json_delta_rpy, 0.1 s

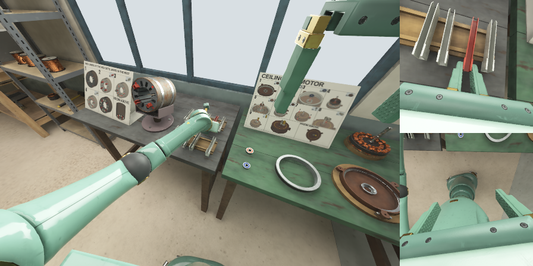R 324 -129 437, 0 0 -100, 0 -100 0, 110. L 704 39 32, 64 -19 -74, -25 -97 3, 15. Base. Camera 158 12 529, 70 12 -70, 16 -99 0

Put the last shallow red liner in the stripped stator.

{"left": {"position": {"x": -11.2, "y": 3.3, "z": 9.8}, "rotation": {"roll": -3.7, "pitch": 1.2, "yaw": 0.0}, "grip": 0.00}}
